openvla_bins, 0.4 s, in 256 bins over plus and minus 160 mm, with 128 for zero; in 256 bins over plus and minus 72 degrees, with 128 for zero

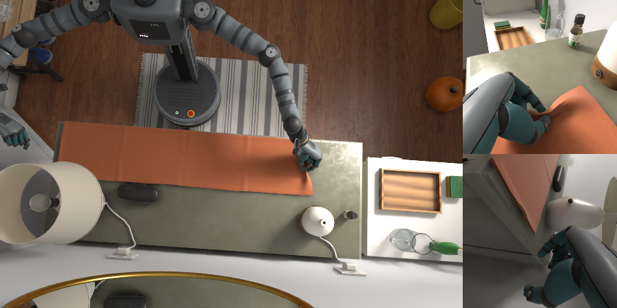R -791 -37 1188, -22 74 64, 95 31 -3, 31, tips 15 15 125, 15 78 125, 6 44 74, -10 40 66, -22 39 59. L 291 58 1256, -12 68 72, -99 -15 -3, 0, tips 17 -38 122, 16 -57 123, 7 -45 63, -10 -41 57, -22 -41 52. Camera 1259, 2 -14 -99

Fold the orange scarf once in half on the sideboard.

128 128 128 128 128 128 84 128 128 128 128 128 128 128 128 128 128 128 128 128 128 128 124 127 128 128 128 128 1 128 126 128 128 130 128 128 128 128 127 127 127 128 128 128
